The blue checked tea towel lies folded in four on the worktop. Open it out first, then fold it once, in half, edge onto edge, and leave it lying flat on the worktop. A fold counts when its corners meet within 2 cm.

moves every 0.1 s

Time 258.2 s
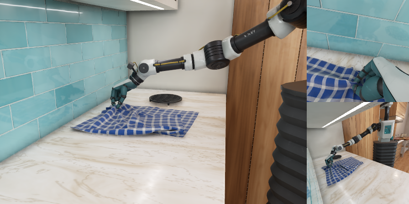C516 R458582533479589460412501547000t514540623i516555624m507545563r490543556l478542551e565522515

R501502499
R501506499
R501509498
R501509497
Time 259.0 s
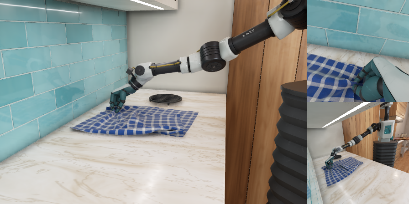C516 R456587533479589460412501547000t514540623i516555624m507545563r490543556l478542551e560523508

R502499498t502500500i500499500m499500504r500499504l501498505
R502499498t501493501i499505501m499500507r500498508l500499506
R501499499t501489501i498509501m500499505l501499507
Rt501489501i499509501m500500503r500499505
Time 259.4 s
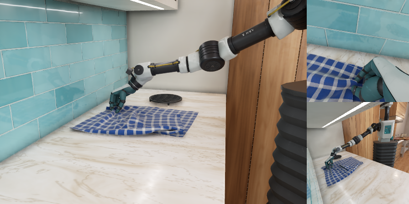C516 R456587533479589460412501548002t515535624i516559625m506544569r490541563l478540557e558522507

Rt500489501i499510501m500500502l501499503
R503499497t500490500i499510501m500500502r500500502
R502499498t500490499i499512500m500500502r500500501
Rt500491499i499511500m500500502
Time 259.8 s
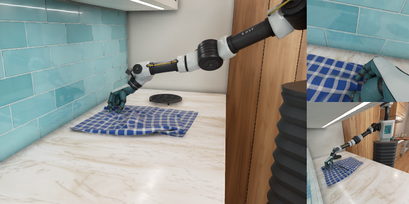C516 R455587534479589460412501547019t515522624i515569625m506544572r490540566l479539560e556520505

R502497498t500492500i499513500m500500502
R503490497501497497500t500498500i499511500
R504481495503495495500t500501501
R505474490504493494500t500506500i501496500l500500499
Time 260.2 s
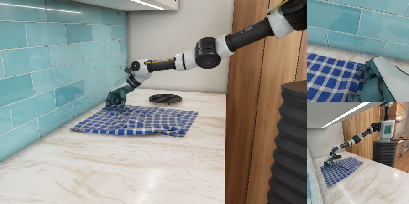C516 R455585533483590460410503544031t515517624i514582625m506544574r490540566l479539560e555519505

R509474485505493493500t500512499i501485499m500500498r500500498l500500498
R512474480505494492500t499501500i500495500m500500501r499500500l500500499
R514478475506495492500t500501500i500499500m500500501r500500501
R516481470507495492500t500495501i500503501r500500501l500500501
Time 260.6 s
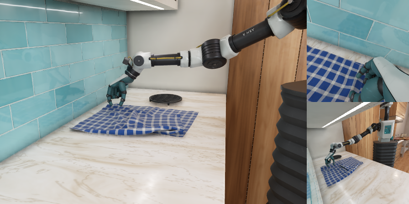C516 R459576526496594466408509537021t515523624i515574625m506544574r490540566l479539559e563520513

R517483465507496493500
R519486460507497494500t500497500
R521489456508498496500
R523493453508499498500
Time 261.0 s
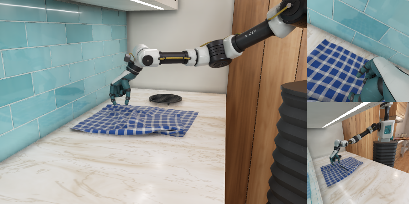C516 R466571511505597477407513535025t515520624i515575626m506544574r490540566l478539559e569521519

R524496451507500500500
R524499450505500502500
R523501451503501504500
R521501455501501505500
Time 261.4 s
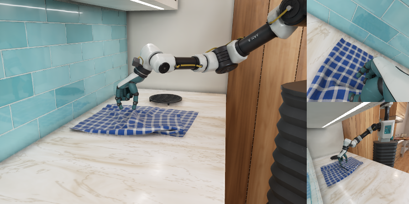C516 R475571492502599485407508536025t515519624i515575626m506544574r490540566l478539559e574528518

R519501461500501505500
R517501467499501505500
R514501473499501505500
R509500483499501503500
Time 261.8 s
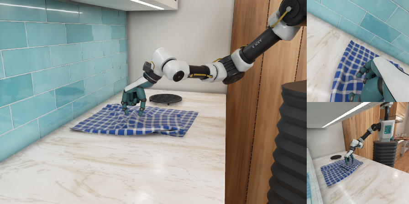C516 R482572478494599485407501538025t515519624i515575626m506544574r490540566l478539559e580537512

hold
R501499498
hold
hold
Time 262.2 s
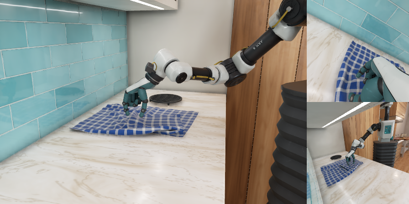C516 R483572477494599484408500538025t515519624i515575626m506544574r490540566l478539559e580539511

hold
R500499499
R499500499
hold
hold
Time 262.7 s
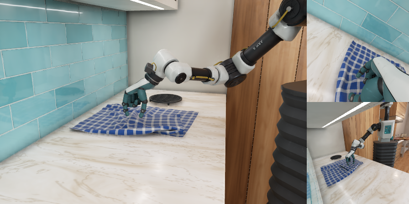C516 R482572477494599484408500538025t515519624i515575626m506544574r490540566l478539559e580539511

hold
R500507503501497500500
R499515506502495500500
R499522509502493499500
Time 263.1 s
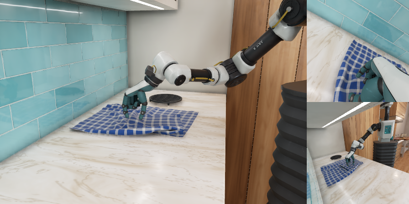C516 R482575478495599485406500535025t515519624i515575626m506544574r490540566l478539559e581539511

R500523509502493499500
R500522507502494499500
R500519503501495500500
R500514500
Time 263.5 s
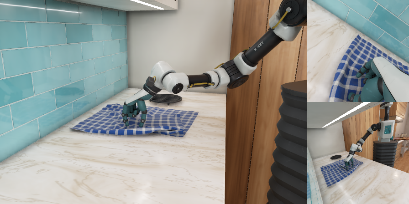C516 R482585481497599487404501527025t515519624i515575626m506544574r490540566l478539559e583541511

R501510499500498500500
R501505499
hold
R501501497
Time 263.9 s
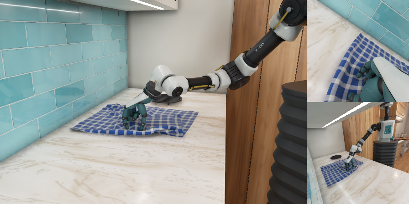C516 R482587481497599487403501525025t515519624i515574626m506544574r490540566l478539559e583542510

R500501493500500500500
R500501487
R501501482
R502501476
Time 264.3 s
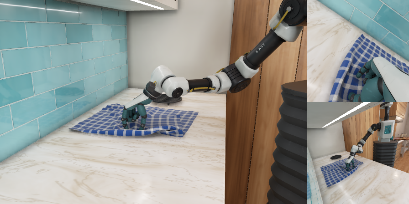C516 R482587478497599487403500525025t515519624i515575625m506544574r490540566l478539559e583545506

R501501471
R501501468
R501501466t500500501
R501501465i500499500
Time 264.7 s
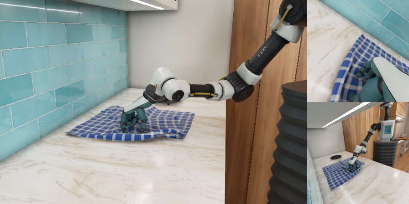C516 R482587466497599487403500525025t515519624i515575625m506544574r490540566l478539559e583551494

R501501463
R501501463
R501501463t500499500
R501501464
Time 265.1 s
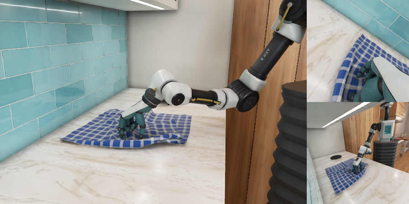C516 R482587452497599487403500525024t514520625i515574625m506544574r490540566l478539559e582556478

R502501465
R502501468
R502501472
R501501477t501499500
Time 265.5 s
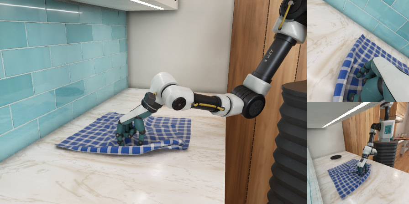C516 R482587440497599487403500525025t514519625i515574625m506544574r490540566l478539559e581557465

R501501482t501499499
R501501487
R502499492t501497500i500502500
R502491497498499500500t501498500
